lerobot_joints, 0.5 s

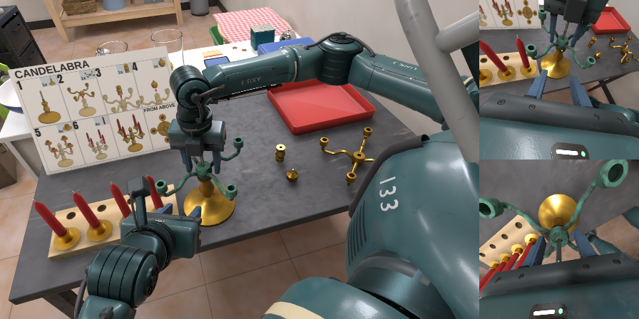R joints 89 6 -89 74 -91 91 -62, 490 32 147, 0 0 -100, -76 -65 0, 54. L joints 22 71 -28 138 71 -45 4, 397 151 186, 50 -65 -57, -79 -61 0, 44. Torso joints 381. Base. Camera 91 284 635, 52 -48 -71, -70 -72 -3
{"right_j1.pos": 88.9, "right_j2.pos": 5.6, "right_j3.pos": -88.6, "right_j4.pos": 74.0, "right_j5.pos": -91.5, "right_j6.pos": 90.9, "right_j7.pos": -62.1, "right_grip.pos": 49, "left_j1.pos": 21.9, "left_j2.pos": 70.7, "left_j3.pos": -28.2, "left_j4.pos": 138.4, "left_j5.pos": 70.9, "left_j6.pos": -45.1, "left_j7.pos": 4.3, "left_grip.pos": 40, "t1.pos": 381.1, "forward.pos": 0.0, "left.pos": 0.0, "turn_left.pos": 0.0}

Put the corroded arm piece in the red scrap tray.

{"right_j1.pos": 88.6, "right_j2.pos": 5.6, "right_j3.pos": -88.8, "right_j4.pos": 74.2, "right_j5.pos": -91.7, "right_j6.pos": 90.6, "right_j7.pos": -61.9, "right_grip.pos": 44, "left_j1.pos": 21.9, "left_j2.pos": 70.7, "left_j3.pos": -28.2, "left_j4.pos": 138.4, "left_j5.pos": 70.9, "left_j6.pos": -45.1, "left_j7.pos": 4.3, "left_grip.pos": 40, "t1.pos": 381.1, "forward.pos": 0.0, "left.pos": 0.0, "turn_left.pos": 0.0}
